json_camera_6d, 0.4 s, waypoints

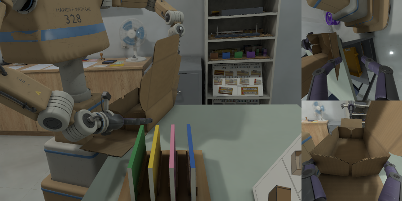R -77 58 838, 44 -2 90, 90 8 -43, 126, tips 0 -89 136, 0 82 140. L 76 -113 1159, -21 95 -25, 38 31 87, 48, tips 0 32 146, 0 -32 146. Base. Camera 1169, -7 -94 -33
{"right": {"position": [-0.077, 0.058, 0.838], "rotation": [0.062, -0.996, -0.057, 0.897, 0.081, -0.434], "gripper": 0.126, "thumb": [0.000, -0.089, 0.136], "index": [0.000, 0.082, 0.140]}, "left": {"position": [0.076, -0.113, 1.159], "rotation": [-0.900, -0.087, 0.427, 0.382, 0.314, 0.869], "gripper": 0.048, "thumb": [0.000, 0.032, 0.146], "index": [0.000, -0.032, 0.146]}, "base": [0.000, 0.000, 0.000]}

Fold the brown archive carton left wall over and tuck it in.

{"right": {"position": [-0.077, 0.061, 0.837], "rotation": [0.065, -0.996, -0.058, 0.898, 0.084, -0.432], "gripper": 0.126, "thumb": [0.000, -0.075, 0.143], "index": [0.000, 0.059, 0.148]}, "left": {"position": [0.065, -0.088, 1.119], "rotation": [-0.901, -0.080, 0.426, 0.366, 0.385, 0.847], "gripper": 0.048, "thumb": [0.000, 0.033, 0.146], "index": [0.000, -0.032, 0.147]}, "base": [0.000, 0.000, 0.000]}
